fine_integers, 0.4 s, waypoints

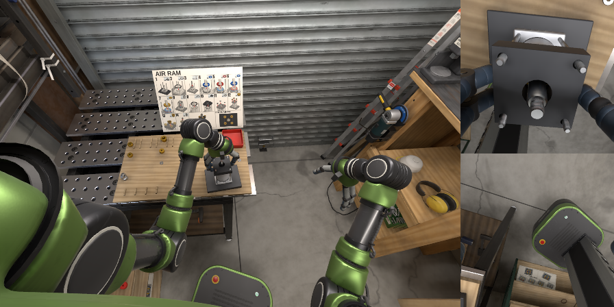R 500 -225 181, 0 0 -100, -71 -70 0, 126, tips 0 -75 146, 12 74 147, -12 74 147. L 501 177 143, -1 0 -100, 46 -89 0, 66, tips 0 42 145, 12 -42 146, -12 -42 147. Base. Camera 102 20 859, 53 16 -83, 29 -96 0
50049,-22472,18072,28994,-12079,-20,12610,0,-7487,14558,1152,7369,14672,-1152,7368,14672,50103,17663,14250,30493,7444,-92,6599,0,4152,14484,1152,-4155,14638,-1151,-4159,14665,0,0,0

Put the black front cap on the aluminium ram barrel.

50024,-22437,18094,28986,-12076,-29,12610,0,-7483,14560,1152,7360,14675,-1152,7360,14675,50102,17711,13604,30486,7456,-68,5122,0,1938,14091,1152,-2314,14404,-1152,-2136,14359,-10,0,2
